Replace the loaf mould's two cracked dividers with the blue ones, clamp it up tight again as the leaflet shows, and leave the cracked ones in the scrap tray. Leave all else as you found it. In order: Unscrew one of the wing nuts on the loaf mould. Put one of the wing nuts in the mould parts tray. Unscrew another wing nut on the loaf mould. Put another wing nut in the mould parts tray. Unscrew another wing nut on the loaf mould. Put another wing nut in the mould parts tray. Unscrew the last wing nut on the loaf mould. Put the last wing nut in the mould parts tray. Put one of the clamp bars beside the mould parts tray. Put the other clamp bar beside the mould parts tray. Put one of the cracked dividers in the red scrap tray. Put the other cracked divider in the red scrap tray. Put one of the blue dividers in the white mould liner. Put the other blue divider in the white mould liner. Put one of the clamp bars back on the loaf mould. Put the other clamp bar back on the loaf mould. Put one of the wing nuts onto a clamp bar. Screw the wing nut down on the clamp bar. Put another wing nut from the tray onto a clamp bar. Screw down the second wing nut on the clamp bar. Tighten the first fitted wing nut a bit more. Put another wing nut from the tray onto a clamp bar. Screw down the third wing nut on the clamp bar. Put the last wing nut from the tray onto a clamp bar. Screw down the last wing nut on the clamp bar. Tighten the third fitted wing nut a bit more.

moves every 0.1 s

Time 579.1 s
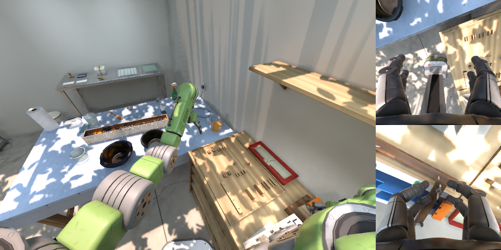C543 R644670279501600500415501553034t518475647i518525647m482525646r482476647e574628254 L496635380499600499600501505126t518574647i518426647m482426647r482574647e473600312

R499499499500445500500
R499499499501443500500
R498499499501443500500
R499499499500442499500
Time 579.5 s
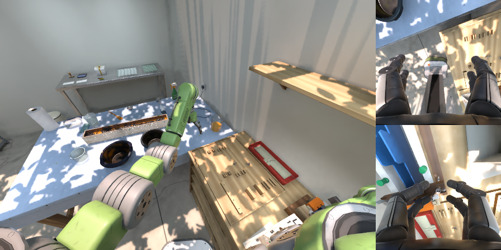C543 R644670279500600501404500473034t518475647i518525647m482525647r482476647e573625253 L496635380499600499600501505126t518574647i518426647m482426647r482574647e473600312

R499499499500442499500
R499499498500443500500
R499499498500443500500
R499499499500442500500
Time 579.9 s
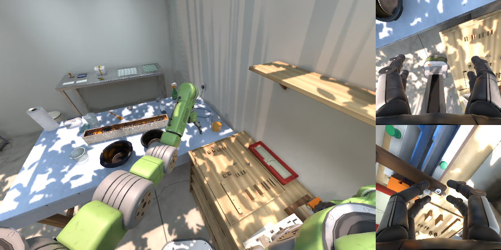C543 R644671279500600501455500411034t518475647i518525647m482525647r482476647e572621253 L496635380499600499600501505126t518574647i518426647m482426647r482574647e473600312

R499498499500442500500
R499499499501443500500
R499499499501445500500
R499499499500450500500
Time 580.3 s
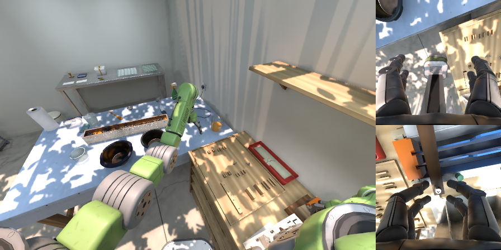C543 R643670279499600501534501406034t518475647i518525647m482525647r482476647e571617253 L496635380499600499600501505126t518574647i518426647m482426647r482574647e473600312

R499499499500462500500
R499499499500481500500
hold
hold
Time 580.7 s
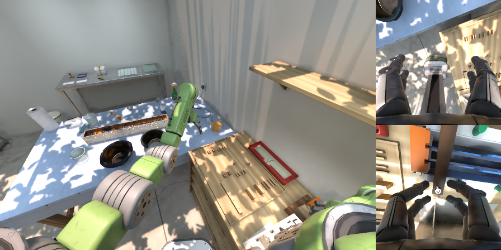C543 R643670279499600500556501417034t518475647i518525647m482525647r482476647e571615253 L496635380499600499600501505126t518574647i518426647m482426647r482574647e473600312

R499499499501500500500t501502500i500498500m500498500r500502500
Rt501505500i500495500m500495500r500505500
hold
Rt500505500i500495500m500495500r500505500
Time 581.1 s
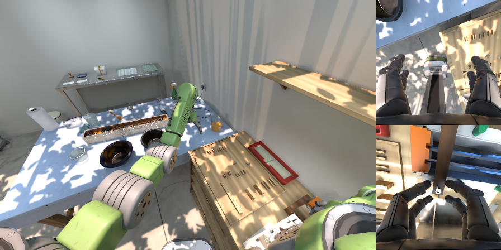C543 R643670279499600501556501417025t519479646i518521647m482521647r482480647e571615253 L496635380499600499600501505126t518574647i518426647m482426647r482574647e473600312

Rt500505500i500495500m500495500r500505500
Rt500505500i500495500m500495500r500505500
Rt500505500i500495500m500495500r500505500
Rt500505500i500495500m500495500r500505500
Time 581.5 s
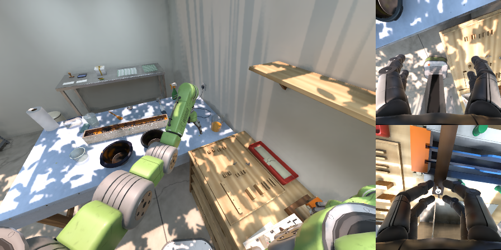C543 R643670279499600501556501417014t519486646i518515647m482515647r482485647e571615253 L496635380499600499600501505126t518574647i518426647m482426647r482574647e473600312

Rt500505500i500495500m500495500r500505500
Rt500502500i500498500m500498500r500502500
Rt500504499i500494498m500494498r500506498
Rt500501500i500498500m500498500r500502500
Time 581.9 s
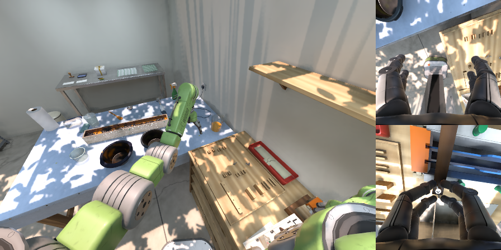C543 R643670279499600501556501417005t519490646i518510646m482511646r482490646e571615253 L496635380499600499600501505126t518574647i518426647m482426647r482574647e473600312

R499499498500502500500t500502499i500496499m500496499r500504499
R499499498500516500500t500505498i500493497m500493497r500507497
R499499499500533500500m500492497
R499499499500547499500i500496498m500494497r500504498
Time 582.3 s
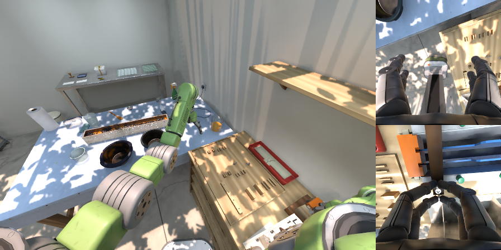C543 R643671279499600501528501404000t519491646i518506644m482509646r482493645e571616253 L496635380499600499600501505126t518574647i518426647m482426647r482574647e473600312

R499499499500554499500i500497499m500493497r500505498
R499499499500557500500t500505498i500495498m500492497r500506498
R499499499500557500500t500506497i500494497m500491496r500507497
R499499499500558500500t500507497i500492497m500489496r500508497
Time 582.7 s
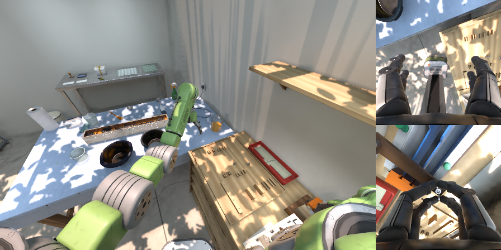C543 R644671279500600501449501414000t519491646i518506644m482509646r482494645e572621253 L496635380499600499600501505126t518574647i518426647m482426647r482574647e473600312

R499499499500558500500i500493497m500489495r500508496
R499499499500558500500
R499499499500558500500
R499499499500557500500t499506497r500507497
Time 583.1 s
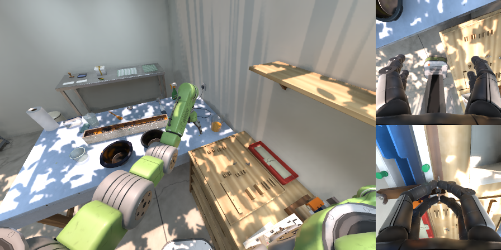C543 R644671279501600501402501480000t519492645i518505644m482509646r482494645e572625253 L496635380499600499600501505126t518574647i518426647m482426647r482574647e473600312

R499499499500557500500
R499499499500558500500
R500499499500557500500
R500499499500553500500
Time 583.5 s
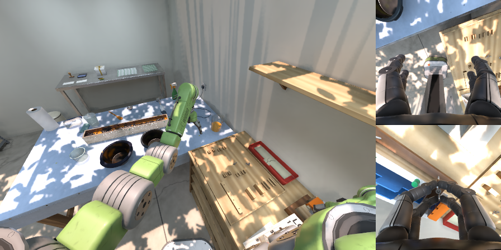C543 R644671278501600500419501558000t519492645i518506644m482509646r482494645e573629253 L497635380499600499600501505126t518574647i518426647m482426647r482574647e473600312

R500499499500546500500
R500499499500529500500
hold
R500499499500502500500
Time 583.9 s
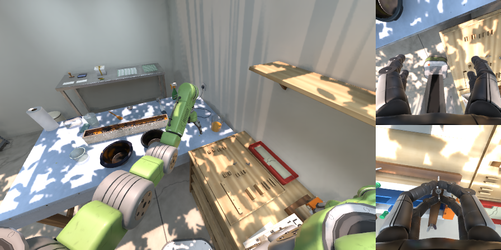C543 R644671278501600499444501583000t519492645i518505644m482509645r482494645e574631254 L497635380499600499600501505126t518574647i518426647m482426647r482574647e473600312

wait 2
Rt500505498i500494497m500491496r500505498
Rt500502499i500498499m500497499r500502499
Rt500499500i500501500m500501500r500499500
Rt500499500i500501500m500501500r500499500
Rt500498500i500502500m500502500r500498500
R499499499t500498500i500502500m500502500r500497500
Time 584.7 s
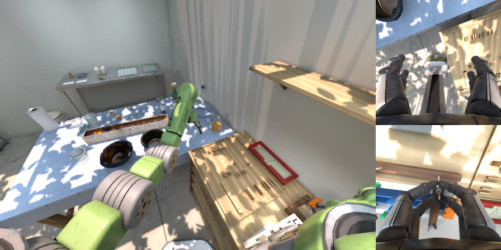C543 R644671278501600499444501583003t519489646i518508645m482511646r482493645e574631254 L497635380499600499600501505126t518574647i518426647m482426647r482574647e473600312

Rt500495500i500506500m500505500r500493500
Rt500489500i500513501m500511500r500487501
Rt500488501i500514502m500511501r500486502
Rm500509501
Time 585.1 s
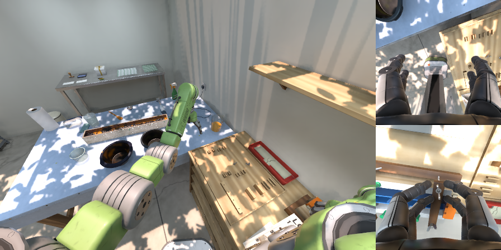C543 R644671278501600499444501583026t519478646i518520646m482521646r482480646e574631254 L496635380499600499600501505126t518574647i518426647m482426647r482574647e473600312

Ri500506501r500494501
Ri500503500r500497500
R499499499500498500500
R499499499500484500500
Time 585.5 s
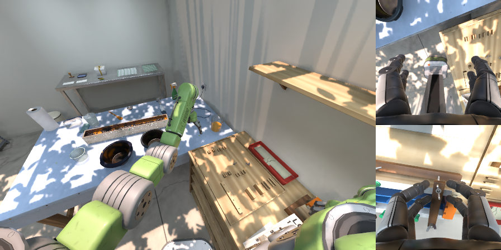C543 R644671278501600499441501581032t519476647i518524646m482524647r482476647e574631254 L496635380499600499600501505126t518574647i518426647m482426647r482574647e473600312

R499499499500467500500
R499499499500453500500
R499499499501446500500
R499499498501443500500
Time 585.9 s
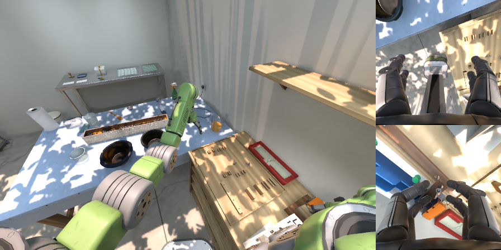C543 R644671279501600500403501525032t519476647i518524646m482524647r482476647e573628253 L496635380499600499600501505126t518574647i518426647m482426647r482574647e473600312

R499499498500443500500
R499499499500442499500
R499499499500442499500
R499499499500443500500
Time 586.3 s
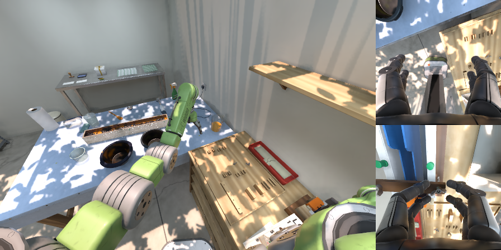C543 R644671279500600501417501445032t519476647i518524646m482524647r482476647e572624253 L496635380499600499600501505126t518574647i518426647m482426647r482574647e473600312

R499499499500443500500
R499499499500442500500
R499499498500443500500
R499499499501443500500
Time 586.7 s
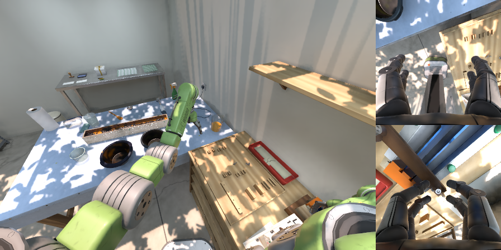C543 R643671279499600501485500401032t519476647i518524646m482524647r482476647e572620253 L496635380499600499600501505126t518574647i518426647m482426647r482574647e473600312

R499499499501443500500
R498499499500447500500
R499499499500454499500
R499499499500472499500
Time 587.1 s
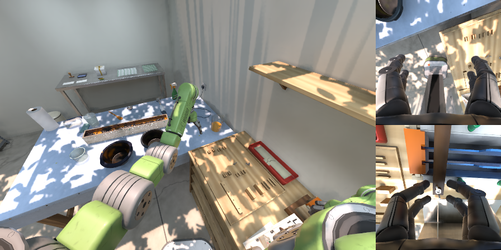C543 R643671279499600500553501415032t519476647i518524646m482524647r482476647e571617253 L496635380499600499600501505126t518574647i518426647m482426647r482574647e473600312

R499499498500489500500
hold
hold
R499499499t500503500i500498500m500497500r500502500
Rt500505500i500495500m500495500r500505500
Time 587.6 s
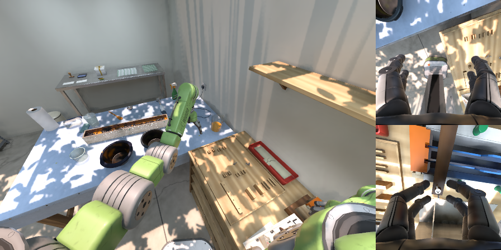C543 R643671279499600500557501418032t519476647i518524646m482524647r482476647e571616253 L496635380499600499600501505126t518574647i518426647m482426647r482574647e473600312

Rt500505500m500495500
Rt500505500i500496500m500494500r500505500
Rt500505500i500495500m500494500r500505500
Rt500505500m500494500r500505500
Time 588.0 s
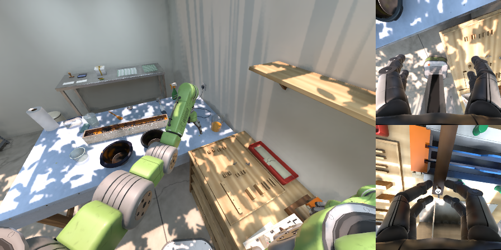C543 R643671279499600500557501418020t519483647i518519646m482517647r482482647e571616253 L496635380499600499600501505126t518574647i518426647m482426647r482574647e473600312

Rt500505500i500496500m500494500r500505500
Rt500505500i500495500m500494500r500505500
Rr500505500
Ri500495500r500504500
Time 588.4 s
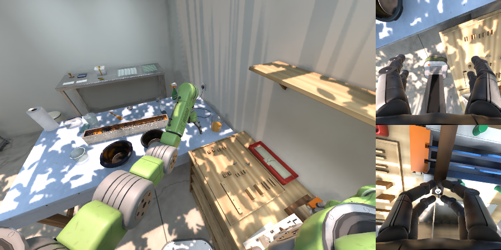C543 R643671279499600500557501418008t519489647i518513646m482511647r482487647e571616253 L496635380499600499600501505126t518574647i518426647m482426647r482574647e473600312

R499499499500502500500t500503499i500497499m500496498r500504499
R499499499500516500500t500507497i500492497m500491496r500508497
R499499499500533500500t500510496i500489495m500486494r500512495e501502500
R499499499501547500500m500488495r500509496
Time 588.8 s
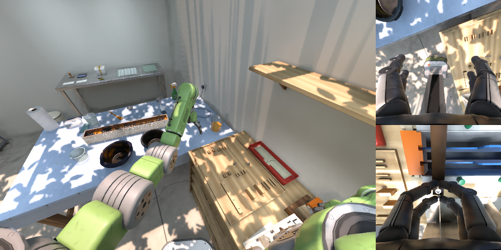C543 R643671279499600500536501407000t519492646i518507645m482508646r482493645e571617253 L496635380499600499600501505126t518574647i518426647m482426647r482574647e473600312

R499498499500554499500t499506498i500494498
R499498499500557499500t499504499i500497499m500492497r500505498
R499498499500558500500t499502499i500499500m500495498r500503499
R499499499500558500500t500501499i500500499m500496499r500501499
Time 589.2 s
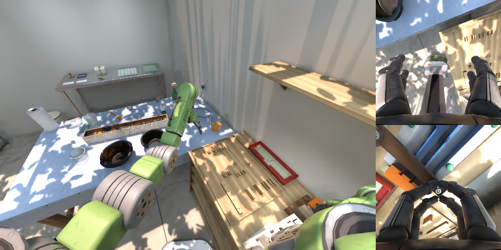C543 R643671279500600501458501409000t518492646i518507645m482508646r482493645e571621253 L496635380499600499600501505126t518574647i518426647m482426647r482574647e473600312

R499499499500558500500t500501499i500501500m500497499r500500499
R499499499500558500500t500501500i500502501m500498500r500499500
R499499499500558500500i500501501m500497499
R499499499500557500500t500503499i500498499m500495498r500503499
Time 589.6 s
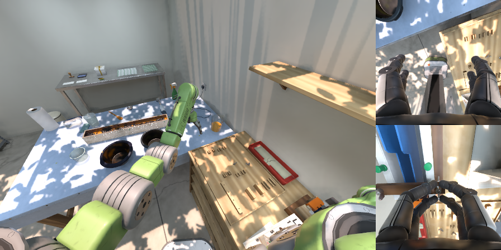C543 R644671279501600501404501470002t519491647i518509646m482509647r482491645e572625253 L496635380499600499600501505126t518574647i518426647m482426647r482574647e473600312

R499499499500557500500t500502499i500499499m500495498r500502499
R499499499500558500500t500501499m500497499r500501500
R499499499500557500500i500501501m500498499r500499501
R499499499500553500500i500502501
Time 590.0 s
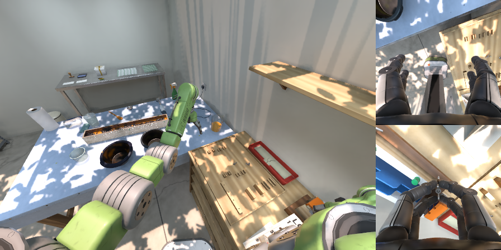C543 R644671279501600500414501551002t519491646i518509645m482508647r482492646e573629253 L496635380499600499600501505126t518574647i518426647m482426647r482574647e473600312

R499499499500546500500i500501501m500497499
R500499499500529500500r500501500
Ri500499499r500502499
R499499498500502500500
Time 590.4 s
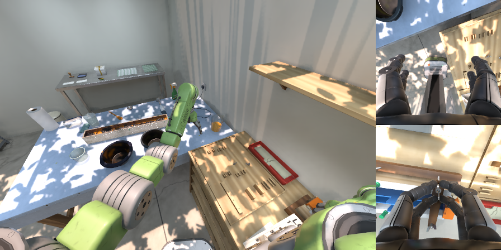C543 R644671278501600499444501583003t519491646i518510646m482508647r482492646e574631254 L496635380499600499600501505126t518574647i518426647m482426647r482574647e473600312

Ri500499500r500501500
R499499499
Rt500501500m500499499
Rt500499500i500501500m500501500r500499500
hold
Rt500497500i500503500m500502500r500497500
Rt500497500i500503500m500503500r500497500
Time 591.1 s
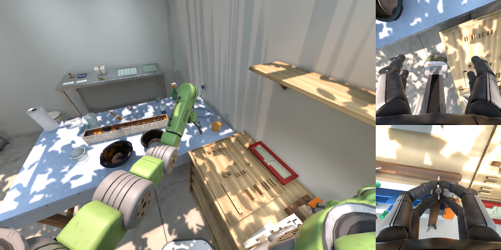C543 R644671278501600499444501583005t519489646i518511646m482510647r482490646e574631254 L496635380499600499600501505126t518574647i518426647m482426647r482574647e473600312

Rt500494500i500506500m500506500r500494500
Rt500490500i500512500m500512500r500489500
Rt500489501i500512501m500513500r500488501
Rr500490501
